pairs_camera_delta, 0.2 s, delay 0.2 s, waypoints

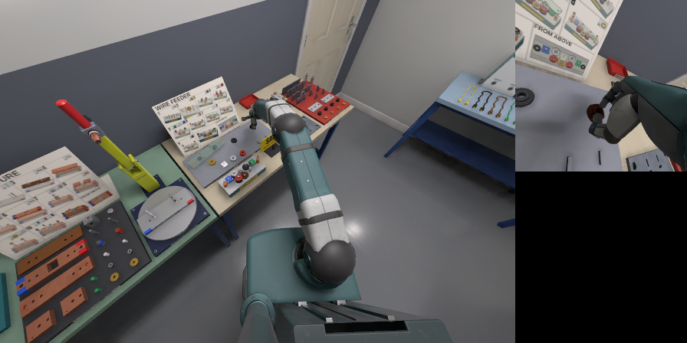R -26 -274 1032, -3 56 83, -19 -82 54, 8, tips 18 31 107, 18 61 109, 6 45 64. Base. Head -2 57. Camera 804, 0 -54 -84

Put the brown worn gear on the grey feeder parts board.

position x=-1 y=+18 z=+48 rotation rx=+0.9 ry=+0.0 rz=+0.4 grip=-8 thumb thumb_x=+1 thumb_y=+10 thumb_z=-5 index index_x=+2 index_y=-10 index_z=-5 middle middle_x=+0 middle_y=+0 middle_z=+0 | base forward=+0 left=+0 turn_left=+0.0
